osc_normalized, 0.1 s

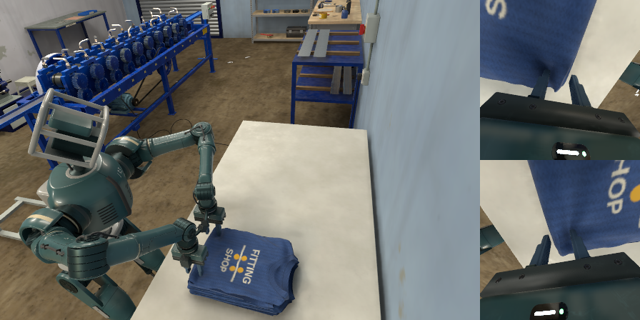R 425 -85 889, 1 0 -100, 100 -1 1, 38. L 430 96 889, 2 0 -100, -100 1 -2, 38. Base. Camera 812 -659 1817, -25 77 -58, 96 26 -7

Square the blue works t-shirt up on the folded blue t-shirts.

[-0.013, 0.000, -0.001, 0.007, 0.009, 0.000, 0.31, -0.022, 0.002, -0.003, -0.008, 0.010, 0.000, 0.30, 0.000, 0.000, 0.000]
